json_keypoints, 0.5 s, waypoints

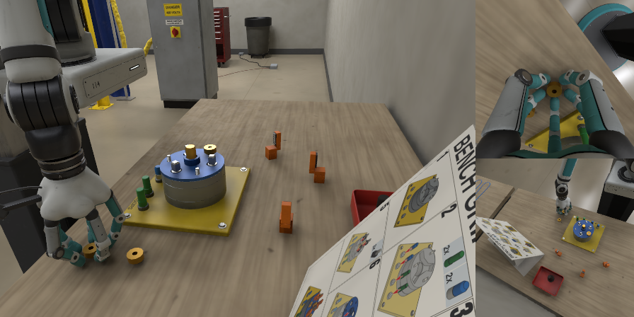R 288 -339 17, 0 1 -100, 18 98 1, 35, tips 0 -26 147, 24 -8 146, 15 20 147, -15 20 147, -24 -8 147. Base. Camera 626 -697 392, -19 87 -46, 98 20 -4
{"arm": {"points": [288.1, -339.2, 137.4, 283.2, -365.7, 17.3, 293.2, -311.4, 17.6], "thumb": [0.0, -26.0, 146.9], "index": [24.2, -7.9, 146.3], "middle": [14.9, 20.4, 146.6], "ring": [-15.1, 20.5, 146.6], "little": [-24.3, -8.0, 146.5]}, "base": [0.0, 0.0, 0.000]}

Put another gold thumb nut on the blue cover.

{"arm": {"points": [288.1, -339.3, 137.8, 284.7, -358.2, 17.7, 292.0, -319.2, 17.9], "thumb": [0.0, -16.1, 147.0], "index": [18.3, -6.3, 146.4], "middle": [10.0, 13.3, 146.8], "ring": [-10.4, 14.7, 146.8], "little": [-17.0, -5.4, 146.7]}}
